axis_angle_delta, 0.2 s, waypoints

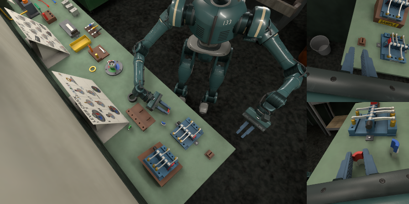R 548 -130 39, 17 90 -40, 98 -18 1, 23. L 618 255 180, 67 -38 -64, -50 -87 0, 16. Base. Camera 968 4 1062, -39 -20 -90, -32 94 -7

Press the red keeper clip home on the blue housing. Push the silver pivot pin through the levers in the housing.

right position: 0.0 0.0 0.0; rotation: -0.94 0.33 0.08 0.2; gripper: 0.0
left position: 0.0 0.0 0.0
base: 0.0 0.0 0.0
